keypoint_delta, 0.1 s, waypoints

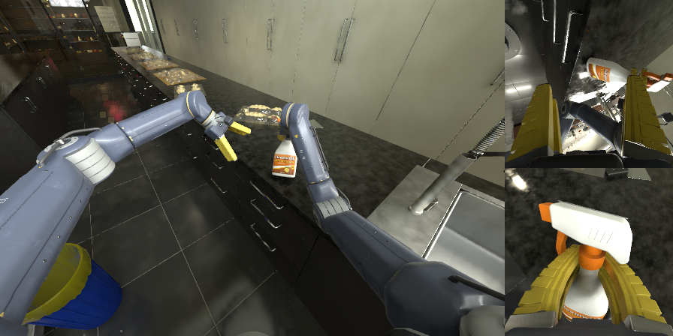R 168 428 731, 9 73 68, 99 1 -15, 18. L -46 402 608, 67 75 4, 39 -39 84, 110. Camera 1494, 0 65 76, 100 0 0

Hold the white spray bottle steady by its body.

R500498501504502496496501498 L510526511498501503544458473
